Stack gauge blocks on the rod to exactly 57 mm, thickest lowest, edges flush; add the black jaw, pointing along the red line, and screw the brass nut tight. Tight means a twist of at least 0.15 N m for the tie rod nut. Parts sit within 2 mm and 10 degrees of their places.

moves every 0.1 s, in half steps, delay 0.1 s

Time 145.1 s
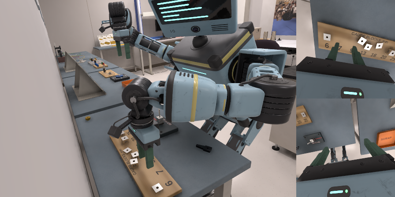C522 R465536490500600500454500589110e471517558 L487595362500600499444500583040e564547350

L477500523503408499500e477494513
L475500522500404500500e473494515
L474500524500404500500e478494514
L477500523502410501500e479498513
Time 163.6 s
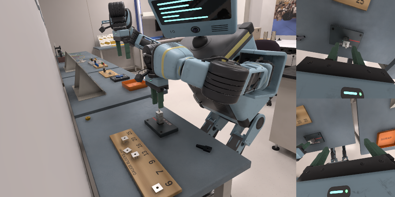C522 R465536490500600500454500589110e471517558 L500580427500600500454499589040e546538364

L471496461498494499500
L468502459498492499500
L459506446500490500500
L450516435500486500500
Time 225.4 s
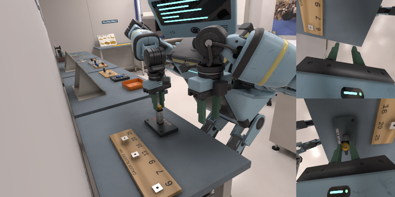C522 R503584429500600500416500446024e484507501 L536568367500600500590500545040e603544342

hold
hold
R500500500500500500520
hold
hold
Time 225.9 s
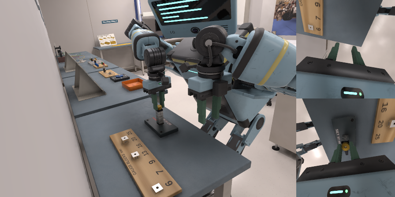C522 R503584429500600500416500446035e484507501 L536568367500600500590500545040e603544342

hold
R500494500
R500482500
R501466503
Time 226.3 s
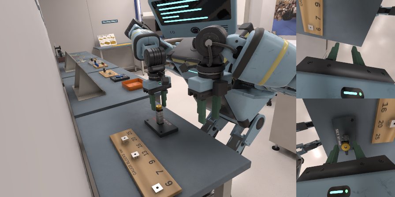C522 R503583429500600500416500446044e485507502 L536568367500600500590500545040e603544342

R499450504
R497438522
R494432549
R491438567e488476571
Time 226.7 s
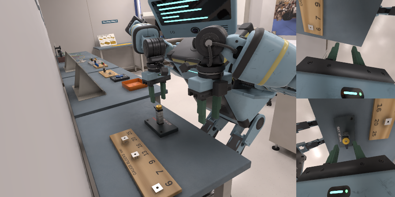C522 R503572433500600500416500446044e485501509 L536568367500600500590500545040e603544342

R492448569e479492570
R492462558e478502558
R494476537e485506536
R497486519e490506518
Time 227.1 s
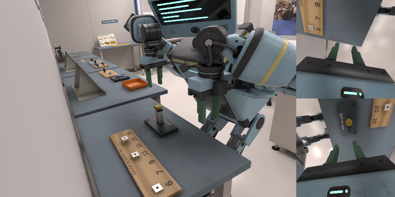C522 R501561446500600499416500446044e481500522 L536568367500600500590500545040e603544342

hold
hold
R500502500
hold
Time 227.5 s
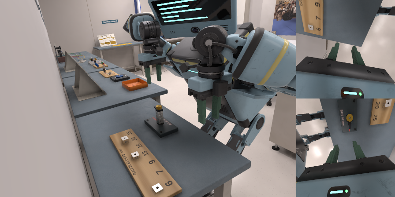C522 R501560448500600500416500446044e481501522 L536568367500600500590500545040e603544342

hold
hold
hold
hold
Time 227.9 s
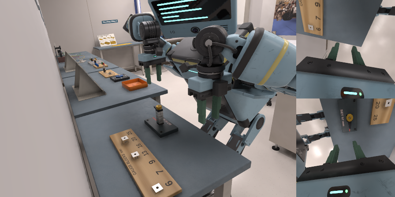C522 R501560448500600500416500446044e481501522 L536568367500600500590500545040e603544342

hold
hold
hold
hold
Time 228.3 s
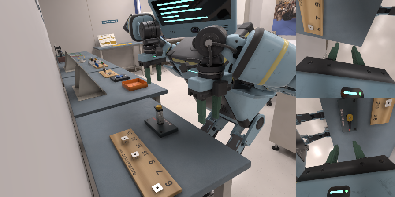C522 R501560448500600500416500446044e481501522 L536568367500600500590500545040e603544342

done
